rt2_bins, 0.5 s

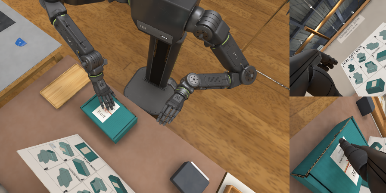R 486 -86 93, 22 -27 -94, 29 94 -20, 25, tips 47 87 62, 23 121 82, 4 129 86, -15 122 82, -34 103 72. L 469 232 200, 79 -4 -61, -60 10 -79, 81, tips 12 11 103, 18 -89 104, 3 -89 105, -10 -89 102, -23 -86 87. Base. Camera 709 240 861, -39 -16 -91, -50 87 6

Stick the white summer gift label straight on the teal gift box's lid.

0 127 126 133 128 128 128 176 128 128 128 128 128 128 128 128 128 128 128 128 128 128 128 128 128 128 128 128 128 0 128 128 128 128 128 128 128 128 128 128 128 128 128 128 128 128 128 128
